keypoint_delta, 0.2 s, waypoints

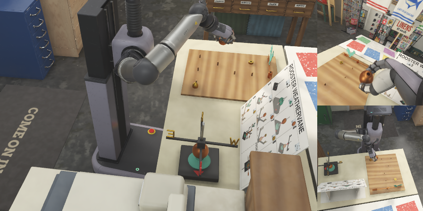R 253 744 1201, 10 90 43, 97 0 -23, 32, tips 13 17 104, 20 61 105, 5 61 105, -9 36 47. Base. Camera 1799, -1 67 74, 100 1 0

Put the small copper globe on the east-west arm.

R478499435525500496494500495t500510498i499494499m500496499r500501500 B500500500
